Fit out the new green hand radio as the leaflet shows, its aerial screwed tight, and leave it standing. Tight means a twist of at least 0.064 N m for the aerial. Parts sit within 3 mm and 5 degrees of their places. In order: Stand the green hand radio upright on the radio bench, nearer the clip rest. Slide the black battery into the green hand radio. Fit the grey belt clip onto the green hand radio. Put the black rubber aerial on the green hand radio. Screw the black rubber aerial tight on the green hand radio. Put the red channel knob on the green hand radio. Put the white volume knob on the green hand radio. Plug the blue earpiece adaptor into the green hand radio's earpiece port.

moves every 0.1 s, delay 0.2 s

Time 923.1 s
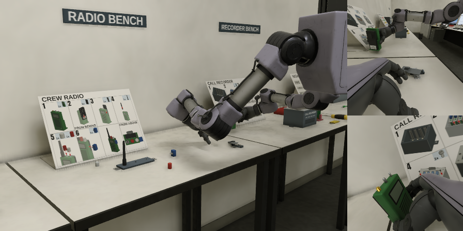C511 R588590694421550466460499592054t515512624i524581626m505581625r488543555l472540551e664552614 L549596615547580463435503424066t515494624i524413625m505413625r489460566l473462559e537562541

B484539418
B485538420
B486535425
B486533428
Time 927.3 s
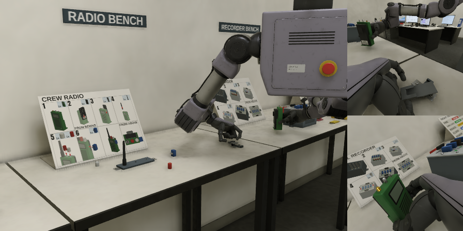C511 R646591685415550514516499599054t515512624i524581626m505581625r488543555l472540551e666552576 L572606631520581444404504471027t515483608i524424610m505457574r489460566l473462559e518565575

L500504499t500498500i500501500m500500501
Lt500498499i500503499m500500499
Lt500494499i500506498m500500497r500500498l500500498
Lt500491498i499509497r500500497
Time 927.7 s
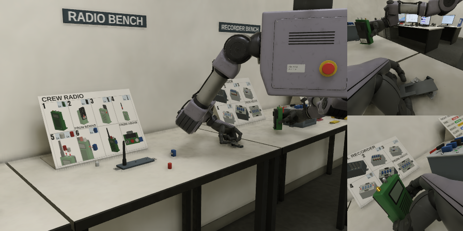C511 R646590685415550514516499599054t515512624i524581626m505581625r488543555l472540551e666552576 L572607631520581444404504471023t516479608i523427609m505457574r489460566l473462559e519566575

Lt499501501i500500501m500500501r500500501l500500501
Lt499501501i500500502m500500503
Lt500504501m500500502r500500502l500500501
Lt500499500i500504499m500500499r500500499l500500499
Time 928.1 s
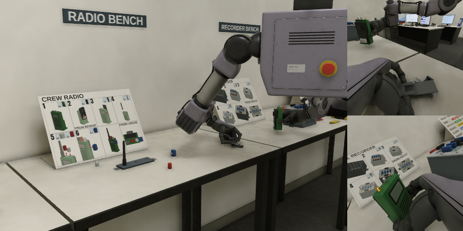C511 R646590685415550514516499599054t515512624i524581626m505581625r488543555l472540551e666552576 L572607630520581444404504471016t516475607i523431609m505457573r489460565l473463559e519566574

Lt500495499i499507497m500500497r500500497l500500497
Rt505535492i499484498m499483496 Lm500500497r500500497
Li500504499m500500497r500500497l500500498
Lt500498500i500502500m500500497r500500497l500500498
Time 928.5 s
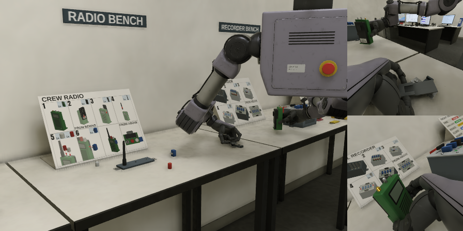C511 R646591685415550514516499599054t515512624i524581626m505581625r488543555l472540551e666552576 L572607630520581444404504471013t516474607i522436608m505457571r489460563l473462557e519566574

Lt500499501i500501501m500500497r500500497l500500498
Lt500499500m500500497r500499498l500499498
Li500502499
Lt500498500i500503499m500499498r500499499l500499499
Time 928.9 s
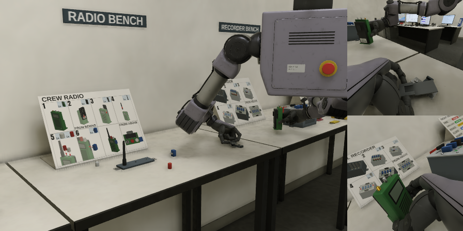C511 R646590685415550514516499599054t516513624i524582626m505581625r488543555l472540551e666552576 L572607630520581444404504471013t516473608i523435609m505456567r489460560l473462555e519566574

Lt500499500i500502499m500499499
L500500500500500501500t500498500i500504499
L501498500502501506500t500497500
L501495501505502510500t500498500m500500501
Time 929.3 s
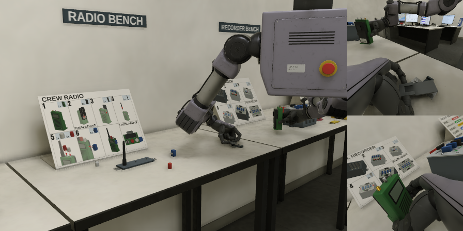C511 R646590685415550514516499599054t516513624i524582626m505581625r488543555l472540551e666552576 L572607630520581444404504471013t516473608i523435609m505456566r488459559l473461554e519566575

L502490501510502511500t500497499
L501487503515502509500t501496499
L500483508520501507500t501495499i500504499m500500499r500499499l500499499
L500481514524500504500t501496499m500500498r500499498
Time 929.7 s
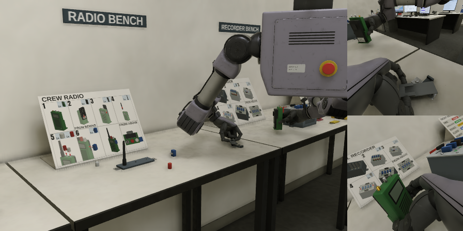C511 R646590685415550514516499599054t516513624i524582626m505581625r488543555l472540551e666552576 L572604631507589455404494473013t516474608i522436609m505456567r488459559l473461554e519567573

L500482517526500503500t500497499i500503499m500500499r500500499
L500484518526500503500r500500501
L500486517526500502500r500500501
L500487516526500502500t501495498i500504498
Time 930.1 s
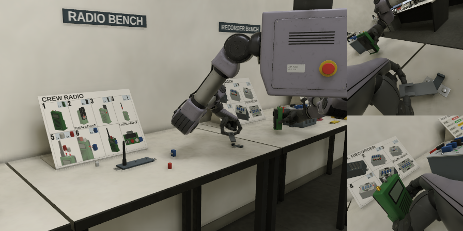C511 R646590685415550514516499599054t516513624i524582626m505581625r488543555l472540551e666552576 L572597639501599489404498472013t515474608i522436610m505456565r488458558l472460553e514565568

Rt503535492i500484498m499483496 L500487514526500503500i500505498m500500499r500500499l500500499
L501488513527500503500t501494498i499506497m500500498r500499498
L501489512527500503500
L501490511527500503500l500499499
